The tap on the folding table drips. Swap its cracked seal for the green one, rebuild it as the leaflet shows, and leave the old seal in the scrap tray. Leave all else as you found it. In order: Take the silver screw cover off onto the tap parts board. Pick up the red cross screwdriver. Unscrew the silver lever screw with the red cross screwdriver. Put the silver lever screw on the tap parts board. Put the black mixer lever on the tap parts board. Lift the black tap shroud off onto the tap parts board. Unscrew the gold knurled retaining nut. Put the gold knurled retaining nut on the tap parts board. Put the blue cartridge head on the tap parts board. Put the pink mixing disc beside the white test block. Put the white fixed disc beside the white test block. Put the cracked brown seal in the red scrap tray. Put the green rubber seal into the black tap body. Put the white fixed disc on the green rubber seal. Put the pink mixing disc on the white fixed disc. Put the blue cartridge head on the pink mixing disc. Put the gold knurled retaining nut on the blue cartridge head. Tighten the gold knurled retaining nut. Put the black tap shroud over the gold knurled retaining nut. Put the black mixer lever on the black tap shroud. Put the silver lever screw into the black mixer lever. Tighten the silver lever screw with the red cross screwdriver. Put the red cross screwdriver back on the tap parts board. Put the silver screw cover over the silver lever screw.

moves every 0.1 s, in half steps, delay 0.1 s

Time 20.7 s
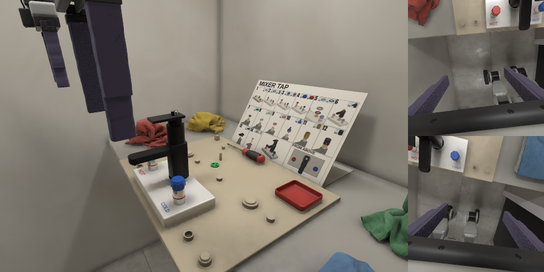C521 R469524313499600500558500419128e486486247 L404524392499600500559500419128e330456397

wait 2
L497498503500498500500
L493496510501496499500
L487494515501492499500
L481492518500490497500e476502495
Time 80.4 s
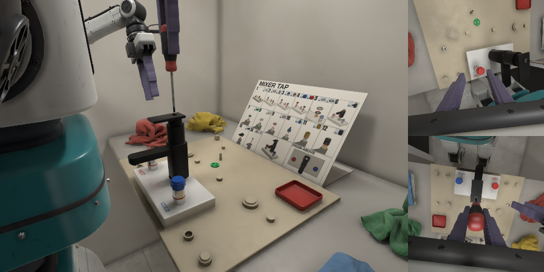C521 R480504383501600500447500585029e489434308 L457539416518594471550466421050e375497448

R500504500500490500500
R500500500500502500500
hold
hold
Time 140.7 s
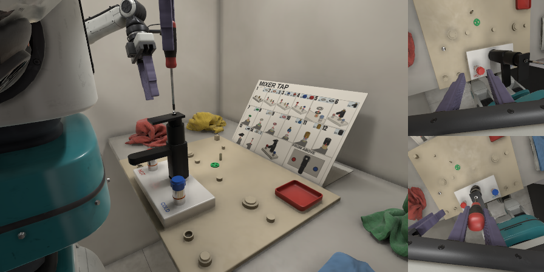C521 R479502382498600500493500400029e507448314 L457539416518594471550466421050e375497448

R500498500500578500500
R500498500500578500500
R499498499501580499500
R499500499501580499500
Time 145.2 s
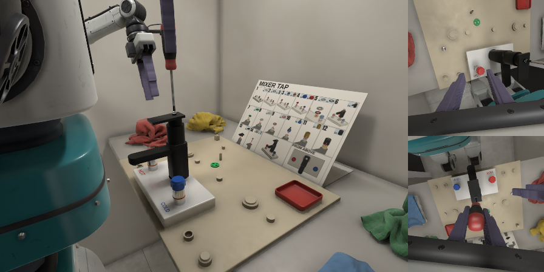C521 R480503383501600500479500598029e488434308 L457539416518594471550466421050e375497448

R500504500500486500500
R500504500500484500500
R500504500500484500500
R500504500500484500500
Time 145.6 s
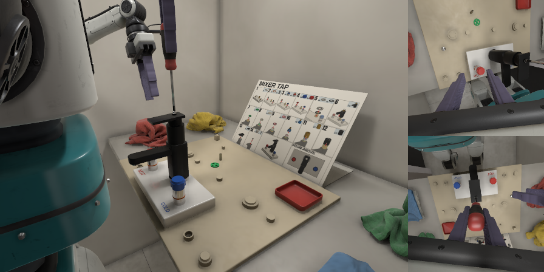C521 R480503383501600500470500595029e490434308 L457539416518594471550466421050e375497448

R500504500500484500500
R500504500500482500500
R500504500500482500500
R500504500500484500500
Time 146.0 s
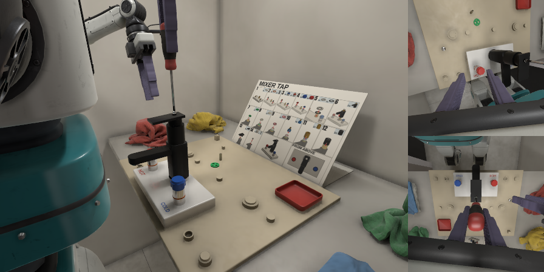C521 R480503383501600501458500591029e491435308 L457539416518594471550466421050e375497448

R503504503499484501500
R503504503499484501500
R500504500500484500500
R499504499501484499500
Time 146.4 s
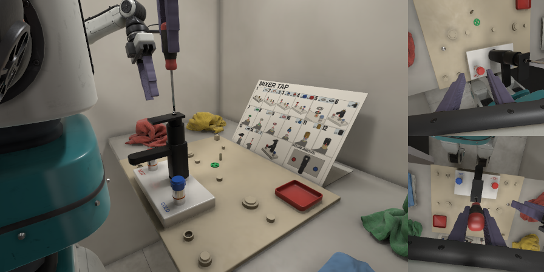C521 R480503383501600500447500585029e493436309 L457539416518594471550466421050e375497448

R500504500500484500500
R500504500500484500500
R500500500500506500500
hold
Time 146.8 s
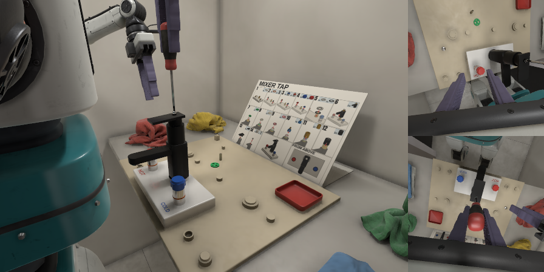C521 R479503383501600501438500578029e494436309 L457539416518594471550466421050e375497448

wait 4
R500502500
R500504500
hold
R501506501
hold
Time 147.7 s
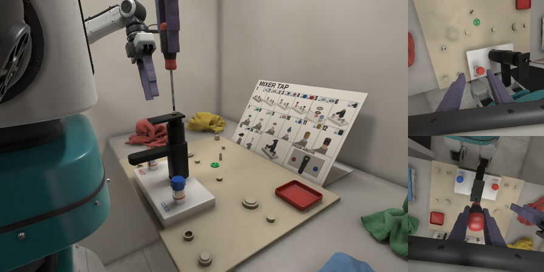C521 R479503383501600501442500582029e494436309 L457539416518594471550466421050e375497448

hold
R500504500
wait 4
R500506500
R500508500
hold
hold
R500508500500486500500
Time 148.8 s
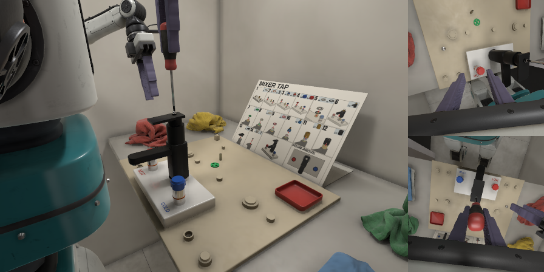C521 R479503383501600501442500582029e494436309 L457539416518594471550466421050e375497448

R500510500500462500500
R500508500500446500500
R500508500500442500500
R501510501499442501500
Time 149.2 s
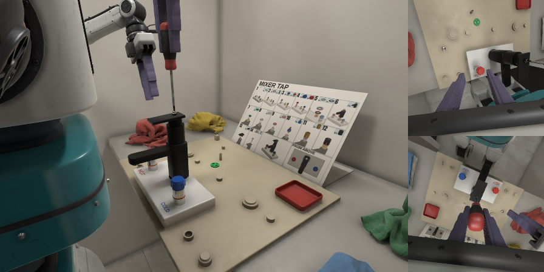C521 R479503383501600501424500565029e496438309 L457539416518594471550466421050e375497448

R501510501499440501500
R500508500500440500500
R500508500500440500500
R500506500500440500500
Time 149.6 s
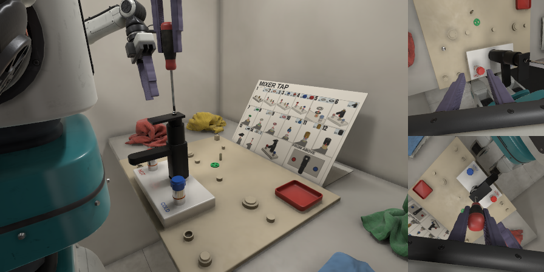C521 R479504383501600501403500526029e501441310 L457539416518594471550466421050e375497448

R500508500500440500500
R500508500500440500500
R501508501499442501500
R501508501499442501500
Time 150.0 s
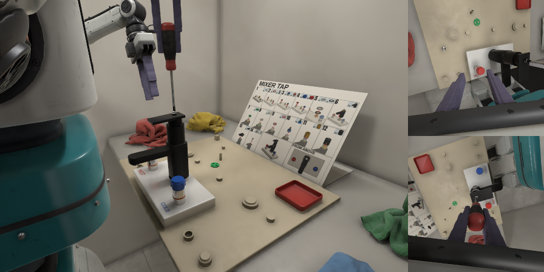C521 R479504383500600502402501481029e505444312 L457539416518594471550466421050e375497448

R500508500500440500500
R500508500500440500500
R500508500500440500500
R500510500500440500500
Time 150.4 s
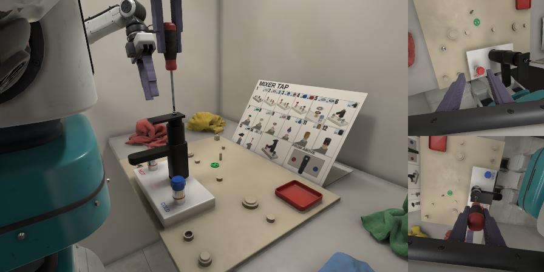C521 R479504382500600501419500441029e508448313 L457539416518594471550466421050e375497448

R501508501499440501500
R501508501499440501500
R500508500500442500500
R500508500500442500500
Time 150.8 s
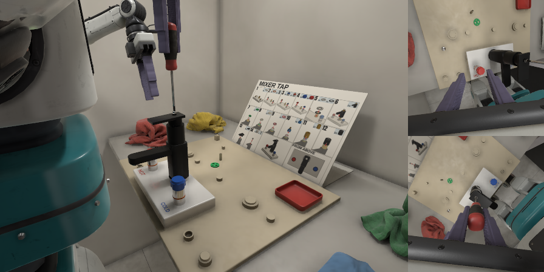C521 R479503382499600501454500411029e510452315 L457539416518594471550466421050e375497448

R500508500500440500500
R501508501499440501500
R501510501499440501500
R500508500500440500500
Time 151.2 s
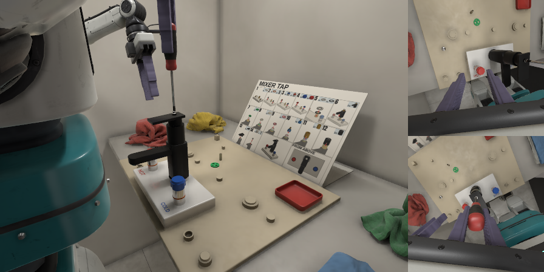C521 R479503382499600500496500400029e512455317 L457539416518594471550466421050e375497448

R500508500500440500500
R500508500500440500500
R500508500500442500500
R501508501499442501500
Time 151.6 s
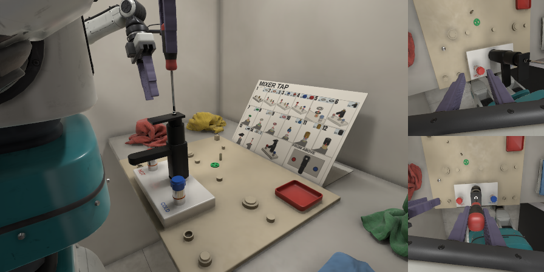C521 R480503382499600500541500409029e513459319 L457539416518594471550466421050e375497448

R503508503499440501500
R500508500500440500500
R500508500500440500500
R500508500500440500500
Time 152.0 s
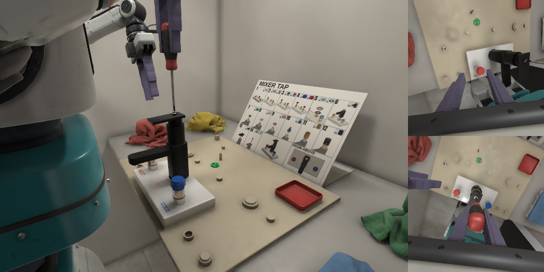C521 R480503382499600499576500435029e514462321 L457539416518594471550466421050e375497448

R500508500500440500500
R500510500500440500500
R500508500500442500500
R503502503499456501500
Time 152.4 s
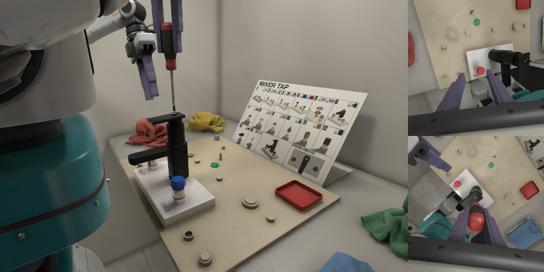C521 R480503382499600499597500475029e514464322 L457539416518594471550466421050e375497448

R503498503499484501500
R500498500500502500500
R499498499501508499500
R499498499501508499500
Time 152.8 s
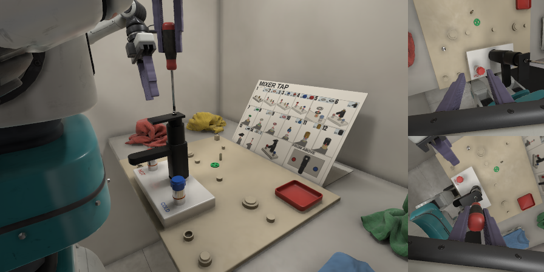C521 R480503382499600498600501492029e514465323 L457539416518594471550466421050e375497448

R500496500500504500500
R500494500
R500494500
hold
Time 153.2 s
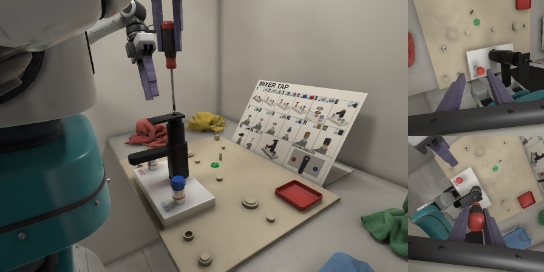C521 R480503382499600499599500488029e514465323 L457539416518594471550466421050e375497448

hold
hold
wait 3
Re499490496
R500500500500520500500e493472484
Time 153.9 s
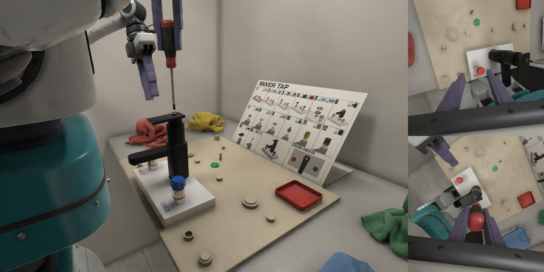C521 R480502382499600499599500488029e514464323 L457539416518594471550466421050e375497448

R501500499500554500500e484446471
R500498500500576500500e481442468
R499498501500582500500e485460478
R500500500500582500500e490476487
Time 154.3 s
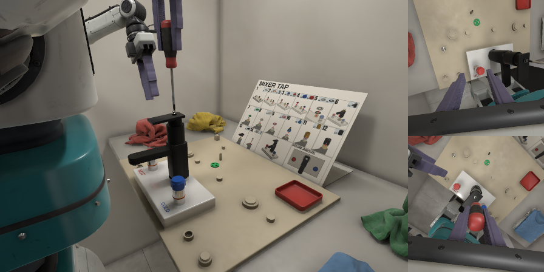C521 R480502382499600499585500448029e511455318 L457539416518594471550466421050e375497448

R500500500500584500500e492482489
R500498500500584500500e490480487
R500498500500582500500e489480488
R500500500500582500500e488480487
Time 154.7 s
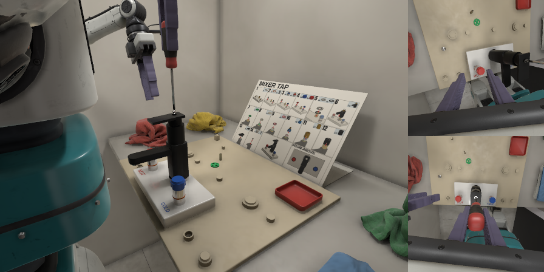C521 R480502382498600499537500407029e508450315 L457539416518594471550466421050e375497448

R500500500500582500500
R500498500500582500500
R500500500500584500500
R500500500500584500500
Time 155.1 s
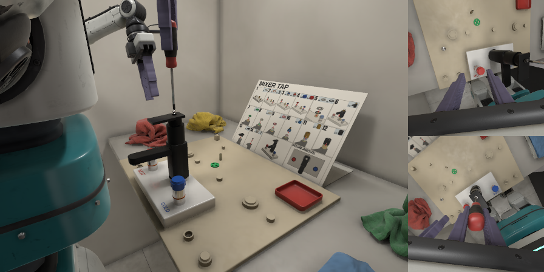C521 R479502382498600500475500403029e505446313 L457539416518594471550466421050e375497448

R499500499501582499500
R499500499501582499500
R501498501500584500500
R501498501500584500500
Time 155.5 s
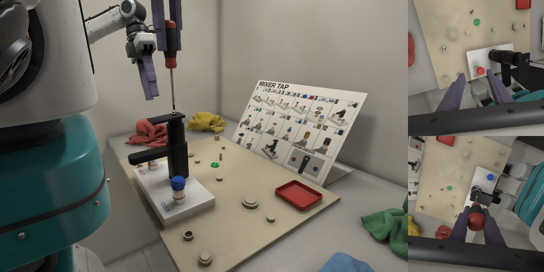C521 R479502382499600501422500438029e502442310 L457539416518594471550466421050e375497448

R501500501500584500500
R500500500500582500500
R500498500500582500500e468480492
R500500500500564500500
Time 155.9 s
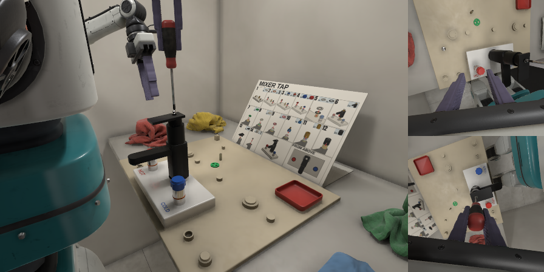C521 R479502383500600501400500497029e497438309 L457539416518594471550466421050e375497448

R501500501500530500500
R503500500
hold
hold
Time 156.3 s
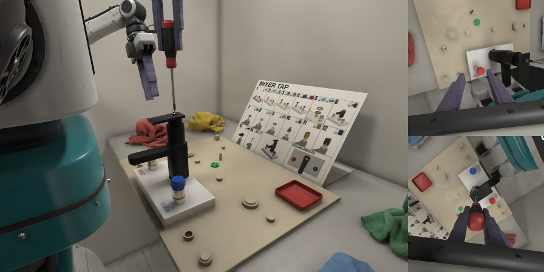C521 R480502383500600501402500518029e494436308 L457539416518594471550466421050e375497448

hold
hold
hold
R497500500500502500500
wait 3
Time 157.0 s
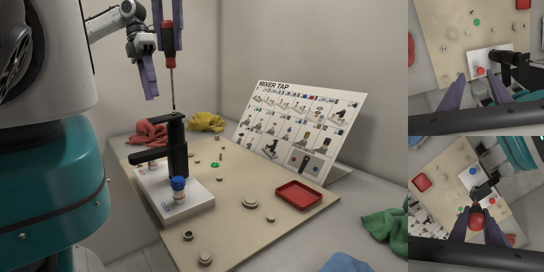C521 R479502383500600501402500519029e494436308 L457539416518594471550466421050e375497448

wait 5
R500502500
R500504500
R500506500
R500506500
R500506500
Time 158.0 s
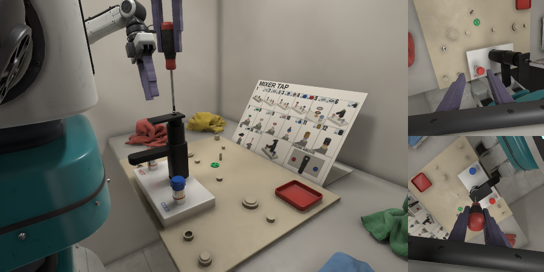C521 R479503383500600501402500519029e494436308 L457539416518594471550466421050e375497448

hold
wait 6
R500508500
hold
hold
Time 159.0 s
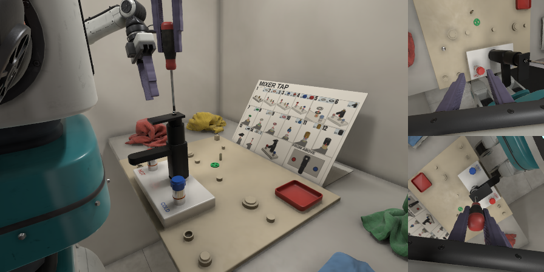C521 R479503383500600501402500519029e494436308 L457539416518594471550466421050e375497448

R500508500500488500500
R500508500500466500500
R500508500500452500500
R500508500500446500500
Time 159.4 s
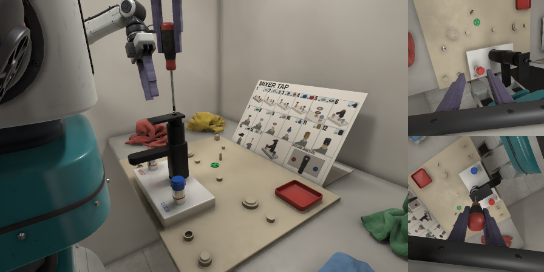C521 R479503383500600502400500507029e495437309 L457539416518594471550466421050e375497448

R500510500500446500500
R500508500500448500500
R500508500500448500500
R500508500500446500500
